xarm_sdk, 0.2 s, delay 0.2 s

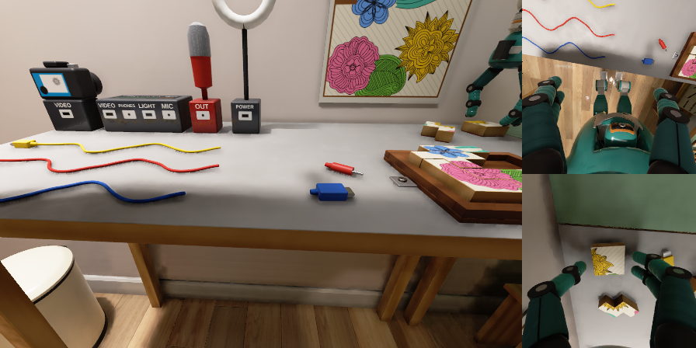R 606 -525 823, 0 0 -100, -100 1 0, 65, tips 0 -42 146, 12 40 147, -12 40 147. L 369 49 1020, 0 0 -100, 0 -100 0, 126, tips 0 75 145, 12 -74 147, -12 -74 147. Base. Camera 183 -6 909, 89 -6 -45, -7 -100 0
right.set_servo_cartesian([606.0, -524.8, 822.9, 180.0, -0.2, -90.3])
right.set_gripper_position(435)
right.move_thumb(0.0, -41.5, 145.7)
right.move_index(11.5, 40.0, 146.6)
right.move_middle(-11.5, 40.2, 146.8)
left.set_servo_cartesian([368.6, 48.9, 1019.9, 180.0, 0.0, 0.0])
left.set_gripper_position(850)
left.move_thumb(0.0, 75.1, 145.4)
left.move_index(11.5, -74.1, 146.5)
left.move_middle(-11.5, -74.1, 146.5)
base.move(0.0, 0.0, 0.0)

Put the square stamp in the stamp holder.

right.set_servo_cartesian([606.9, -523.7, 806.3, 180.0, -0.2, -90.3])
right.set_gripper_position(437)
right.move_thumb(0.0, -41.8, 145.7)
right.move_index(11.5, 40.4, 146.6)
right.move_middle(-11.5, 40.6, 146.8)
left.set_servo_cartesian([368.5, 48.8, 1020.0, 180.0, 0.0, 0.0])
base.move(0.1, -0.1, 0.0)
